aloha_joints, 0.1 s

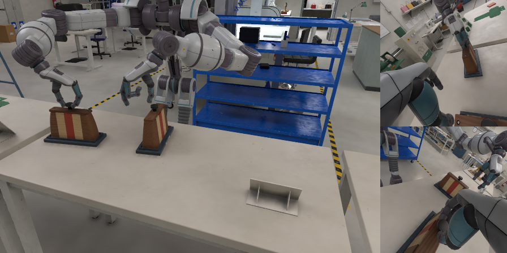R joints 105 34 -101 68 130 -76 -87, 767 -145 183, 0 -2 -100, -39 92 -2, 25, tips 20 35 152, 34 81 154, 9 80 153. L joints 75 48 -52 98 77 -70 -9, 745 196 235, 0 0 -100, -66 76 0, 46, tips 21 -13 152, 22 -103 153, 9 -54 92. Torso joints 530. Base. Camera 1639 749 627, -84 -31 -44, -35 94 1
[1.311, 0.845, -0.902, 1.717, 1.352, -1.218, -0.149, 0.38, 0.021, -0.013, 0.152, 0.022, -0.103, 0.153, 0.009, -0.054, 0.092, 1.832, 0.596, -1.754, 1.192, 2.272, -1.325, -1.512, 0.21, 0.020, 0.035, 0.152, 0.034, 0.081, 0.154, 0.009, 0.080, 0.153, 0.530, 0.000, 0.000, 0.000]

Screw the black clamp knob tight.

[1.308, 0.844, -0.903, 1.715, 1.352, -1.217, -0.151, 0.38, 0.021, -0.012, 0.152, 0.022, -0.103, 0.153, 0.009, -0.054, 0.092, 1.867, 0.715, -1.811, 1.387, 2.212, -0.985, -1.096, 0.09, 0.024, 0.060, 0.144, 0.032, 0.067, 0.150, 0.009, 0.069, 0.149, 0.531, 0.000, 0.000, 0.000]
